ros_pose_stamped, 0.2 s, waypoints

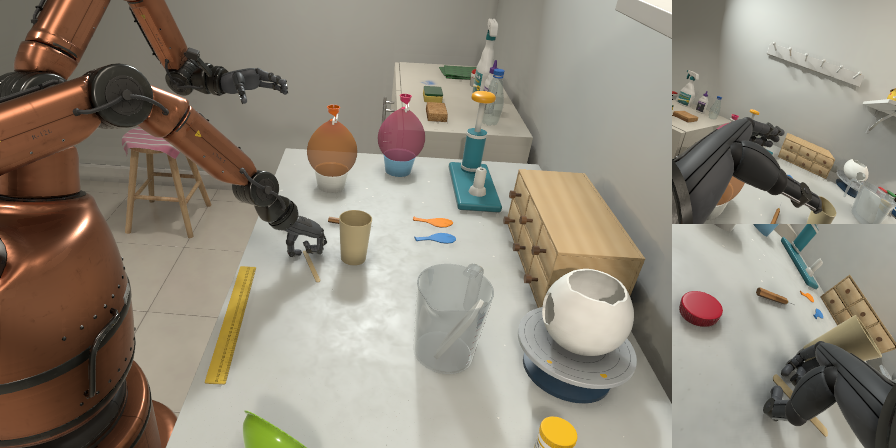R 506 249 -3, -1 2 -100, 93 37 0, 9, tips 14 23 90, 15 52 91, 5 36 62, -8 34 56. L 386 433 294, 64 -74 -19, -77 -60 -23, 81, tips 13 10 103, 18 -89 104, 3 -89 105, -11 -90 102. Camera 625 -701 670, -5 85 -53, 100 8 3
right_pose: {position: {x: 0.5058, y: 0.2493, z: -0.0032}, orientation: {x: -0.559, y: -0.829, z: -0.004, w: 0.007}}
right_gripper: {position: 0.0090}
right_thumb: {thumb_x: 0.0142, thumb_y: 0.0228, thumb_z: 0.0902}
right_index: {index_x: 0.0149, index_y: 0.0523, index_z: 0.0908}
right_middle: {middle_x: 0.0054, middle_y: 0.0365, middle_z: 0.0625}
right_ring: {ring_x: -0.0084, ring_y: 0.0341, ring_z: 0.0556}
left_pose: {position: {x: 0.3863, y: 0.4332, z: 0.2941}, orientation: {x: 0.659, y: -0.402, z: 0.605, w: 0.195}}
left_gripper: {position: 0.0806}
left_thumb: {thumb_x: 0.0126, thumb_y: 0.0103, thumb_z: 0.1033}
left_index: {index_x: 0.0178, index_y: -0.0890, index_z: 0.1043}
left_middle: {middle_x: 0.0033, middle_y: -0.0895, middle_z: 0.1053}
left_ring: {ring_x: -0.0106, ring_y: -0.0901, ring_z: 0.1021}

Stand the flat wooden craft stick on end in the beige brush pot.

right_pose: {position: {x: 0.5051, y: 0.2484, z: -0.0043}, orientation: {x: -0.559, y: -0.829, z: -0.003, w: 0.007}}
right_gripper: {position: 0.0049}
right_thumb: {thumb_x: 0.0142, thumb_y: 0.0258, thumb_z: 0.0902}
right_index: {index_x: 0.0149, index_y: 0.0483, index_z: 0.0918}
right_middle: {middle_x: 0.0054, middle_y: 0.0370, middle_z: 0.0625}
right_ring: {ring_x: -0.0083, ring_y: 0.0340, ring_z: 0.0553}
left_pose: {position: {x: 0.3863, y: 0.4330, z: 0.2942}, orientation: {x: 0.659, y: -0.403, z: 0.605, w: 0.195}}
